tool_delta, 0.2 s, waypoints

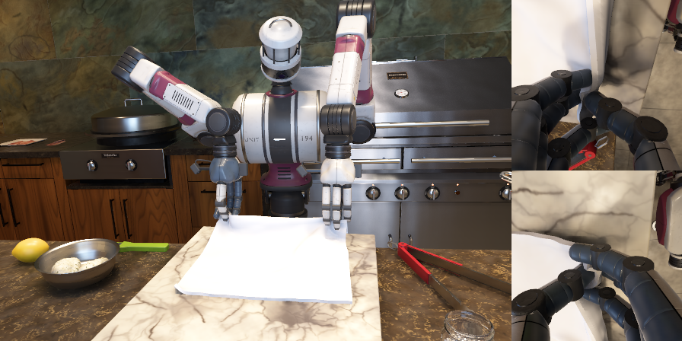R -92 355 978, -3 99 -12, 25 13 96, 0, tips 0 -10 142, 23 -14 140, 0 7 149, -23 -11 141. L 176 355 907, -3 99 -12, 25 12 96, 0, tips 0 -2 142, 23 -11 143, 0 -19 150, -23 13 139. Camera 436, -1 24 97, 100 5 0

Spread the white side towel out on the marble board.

R500504502498500501500t500520488i500501499m500478489r500497498 L500505501498500500500t500481485i500502499m500530488r500500500
